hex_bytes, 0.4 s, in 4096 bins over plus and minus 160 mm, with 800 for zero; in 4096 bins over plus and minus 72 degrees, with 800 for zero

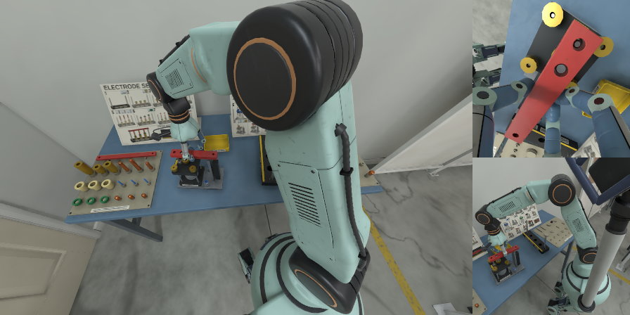R -160 469 363, 6 99 -10, 6 10 99, 18, tips 0 -31 147, 6 7 143, -8 7 142. Base. Head -24 54. Camera 1520, 0 81 58, 100 0 0

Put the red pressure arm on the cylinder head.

80680C8377EF8117E9F9F800800800800800800800800800800800800800800
